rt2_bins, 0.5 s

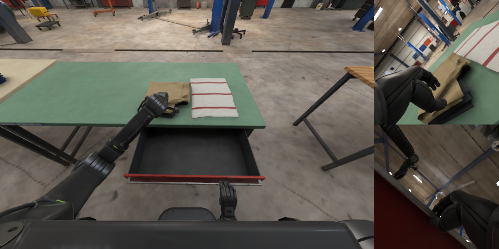R 267 -157 768, 98 -1 -21, 21 0 98, 7, tips 13 30 104, 18 49 106, 4 50 105, -11 50 102, -24 46 92. L 613 113 937, 33 6 -94, -94 2 -33, 30, tips 13 -18 104, 17 -60 105, 3 -60 105, -10 -60 102, -23 -62 92. Base. Head 0 52. Camera 128 1 1385, 62 0 -78, 0 -100 0

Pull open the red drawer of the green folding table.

0 118 128 128 128 128 128 255 128 128 128 128 128 128 128 128 128 128 128 128 128 128 128 128 128 128 128 128 128 161 128 128 128 128 128 128 128 128 128 128 128 128 128 128 128 128 128 128 128 128
